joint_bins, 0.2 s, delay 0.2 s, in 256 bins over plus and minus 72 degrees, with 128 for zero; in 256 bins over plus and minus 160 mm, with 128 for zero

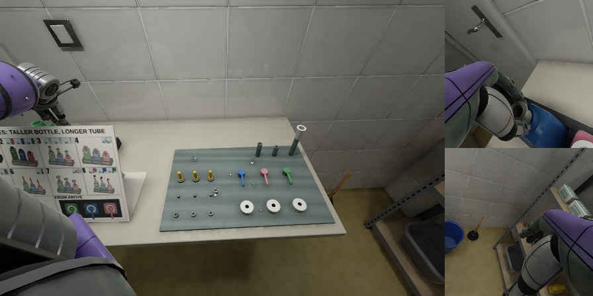R joints 94 83 -37 109 -96 90 -157, 439 -399 409, 0 0 -100, 100 0 0, 96, tips 15 -12 123, 21 106 124, 4 106 125, -13 107 122. L joints 113 104 -109 63 57 -58 72, 190 824 160, -5 5 -100, 12 -99 -6, 17, tips 15 -31 124, 24 -64 125, 6 -63 125, -10 -41 59. Torso joints 466. Base. Head 37 46. Camera 134 49 556, 56 42 -71, 60 -80 0

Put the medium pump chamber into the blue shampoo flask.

128 128 128 128 128 128 128 255 128 128 128 128 128 128 128 128 128 128 128 128 128 128 128 127 129 129 126 6 128 128 128 128 128 128 128 128 128 128 128 128 128 128 128 128 128 128
